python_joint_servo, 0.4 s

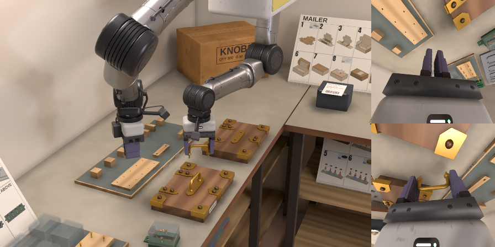R joints -3 -4 -74 85 -4 -88 133, 119 135 859, 0 0 -100, 85 53 0, 66. L joints -1 76 -59 123 -144 55 -76, 200 383 947, 0 0 -100, -71 71 0, 9. Torso joints 587. Base. Camera -539 1464 1648, 42 -80 -43, -89 -46 -1
right.servo_j([-0.045, -0.071, -1.292, 1.484, -0.065, -1.542, 2.313])
right.gripper.move(0.066)
left.servo_j([-0.009, 1.323, -1.038, 2.147, -2.507, 0.964, -1.324])
left.gripper.move(0.009)
torso.move(0.587)
base.move(0.000, 0.000, 0.000)

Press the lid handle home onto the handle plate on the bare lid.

right.servo_j([0.007, 0.147, -1.412, 1.760, 0.028, -1.619, 2.023])
right.gripper.move(0.056)
left.servo_j([-0.009, 1.322, -1.038, 2.147, -2.508, 0.964, -1.323])
left.gripper.move(0.010)
base.move(0.000, 0.000, -0.001)
